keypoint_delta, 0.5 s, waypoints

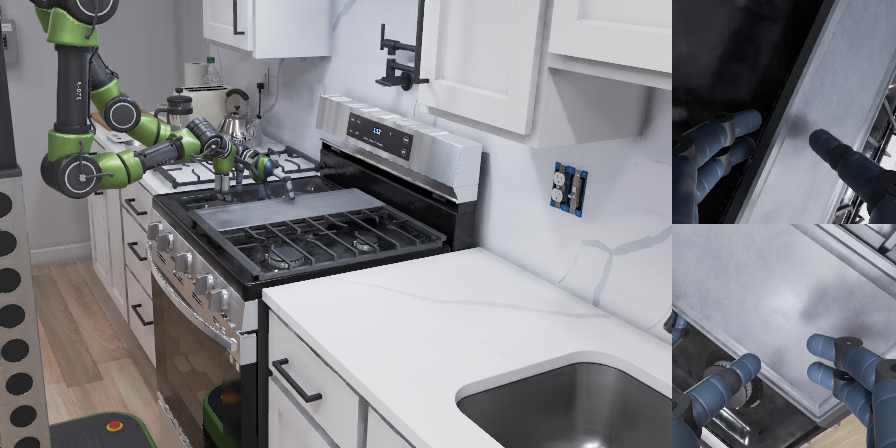R -258 615 1954, 13 94 33, -36 35 -86, 33, tips 0 -26 145, 12 25 146, -12 24 146. L -130 685 2119, 61 73 -33, 61 -69 -40, 37, tips 0 27 146, 12 -25 147, -12 -28 147. Base. Camera 725, 1 34 94, 100 -3 0

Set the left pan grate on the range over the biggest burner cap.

R500500500503497506500502498t500499500i500500500m500500500 L494460509490520516492506519t500498500i500500500m500503500 B500500500
